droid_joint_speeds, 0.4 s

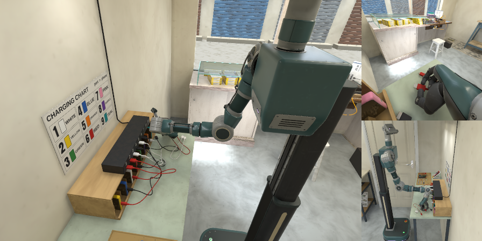R joints 14 2 5 72 -45 -100 150, 452 -360 17, 27 -43 -86, -85 -53 0, 5, tips 18 33 106, 19 60 108, 7 45 63, -10 43 56, -22 42 51. Torso joints 904. Base. Camera 285 590 731, 8 -84 -54, -99 -12 3

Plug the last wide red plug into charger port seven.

[-0.03, 0.00, -0.02, 0.07, 0.00, -0.01, -0.05, 0.98, 0.000, 0.000, 0.000, 0.000, 0.000, 0.000, 0.000, 0.000, 0.000, 0.000, 0.000, 0.000, 0.000, -0.002, 0.003, 0.000, 0.000, 0.000, 0.000]
